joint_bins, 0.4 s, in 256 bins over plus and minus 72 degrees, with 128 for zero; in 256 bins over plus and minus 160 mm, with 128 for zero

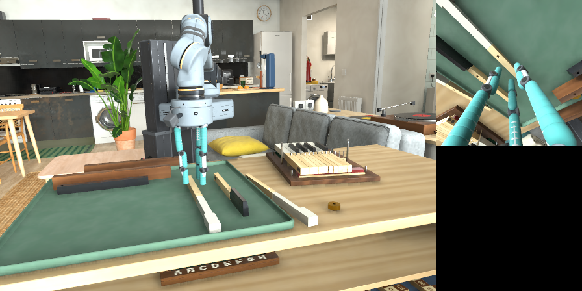R joints 17 29 55 64 -20 71 144, 537 -392 52, 0 0 -100, -50 -87 0, 36. Torso joints 721. Base. Camera 1149 -894 303, -71 68 -21, 70 72 -4

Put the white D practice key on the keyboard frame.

127 129 130 129 129 124 129 72 128 128 128 128
